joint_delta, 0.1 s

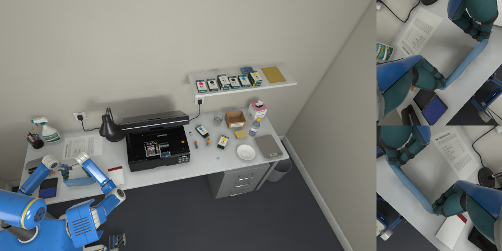R joints 32 22 -21 103 32 -113 29, 507 -132 863, -48 -6 -88, 87 12 -48, 0, tips 14 41 125, 22 48 125, 4 47 124. L joints 43 15 -35 95 35 -110 41, 509 19 864, -47 9 -88, -86 15 48, 0, tips 15 -42 125, 22 -48 125, 4 -49 126. Torso joints 600. Base. Camera -339 -565 2387, 59 -17 -79, -21 -98 5

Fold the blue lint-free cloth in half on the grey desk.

R522522467442531549506501t503515495i498491497m500499499 L521510477439526547494500t501486495i498509497m501506497 B500500500
